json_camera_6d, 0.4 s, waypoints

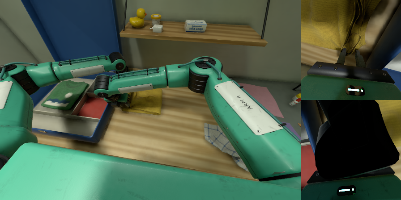R -146 27 634, 19 40 90, 98 2 -22, 30. L -124 -91 725, 18 47 86, -98 -2 22, 30. Base. Head 9 52. Camera 557, 0 -62 -79
{"right": {"position": [-0.146, 0.027, 0.634], "rotation": [0.102, -0.918, 0.382, 0.976, 0.018, -0.217], "gripper": 0.030}, "left": {"position": [-0.124, -0.091, 0.725], "rotation": [-0.117, 0.882, -0.456, -0.976, -0.017, 0.218], "gripper": 0.030}, "base": [0.000, 0.000, 0.000], "head": [0.152, 0.899]}

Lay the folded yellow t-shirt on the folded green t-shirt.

{"right": {"position": [-0.169, 0.023, 0.633], "rotation": [0.123, -0.914, 0.387, 0.984, 0.061, -0.167], "gripper": 0.030}, "left": {"position": [-0.147, -0.096, 0.724], "rotation": [-0.130, 0.876, -0.464, -0.984, -0.058, 0.166], "gripper": 0.030}, "base": [0.000, 0.000, 0.000], "head": [0.149, 0.899]}
